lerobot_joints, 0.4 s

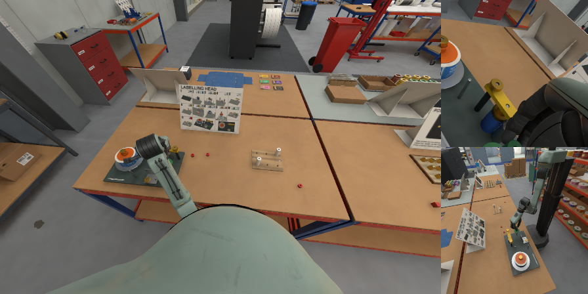R joints -43 19 125 -12 -108 12, 477 343 161, 0 0 -100, 91 41 0, 16, tips 19 38 149, 31 71 150, 8 73 150, -13 51 68. Torso joints 656. Base. Head 7 52. Camera 104 10 769, 61 8 -79, 12 -99 0
{"j1.pos": -43.2, "j2.pos": 18.9, "j3.pos": 124.8, "j4.pos": -11.9, "j5.pos": -107.7, "j6.pos": 11.8, "grip.pos": 13, "thumb_x.pos": 19.3, "thumb_y.pos": 37.7, "thumb_z.pos": 148.6, "index_x.pos": 31.2, "index_y.pos": 71.4, "index_z.pos": 149.9, "middle_x.pos": 7.8, "middle_y.pos": 73.3, "middle_z.pos": 149.9, "ring_x.pos": -13.4, "ring_y.pos": 51.3, "ring_z.pos": 67.8, "t1.pos": 655.9, "forward.pos": 0.0, "left.pos": 0.0, "turn_left.pos": 0.0, "pan.pos": 7.1, "tilt.pos": 51.9}

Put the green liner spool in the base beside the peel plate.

{"j1.pos": -43.4, "j2.pos": 17.6, "j3.pos": 124.1, "j4.pos": -11.9, "j5.pos": -105.7, "j6.pos": 12.3, "grip.pos": 1, "thumb_x.pos": 20.7, "thumb_y.pos": 52.7, "thumb_z.pos": 144.5, "index_x.pos": 29.6, "index_y.pos": 63.4, "index_z.pos": 147.7, "middle_x.pos": 7.6, "middle_y.pos": 66.6, "middle_z.pos": 147.3, "ring_x.pos": -13.3, "ring_y.pos": 50.5, "ring_z.pos": 68.4, "t1.pos": 655.9, "forward.pos": -0.2, "left.pos": 0.0, "turn_left.pos": 0.0, "pan.pos": 7.1, "tilt.pos": 52.0}
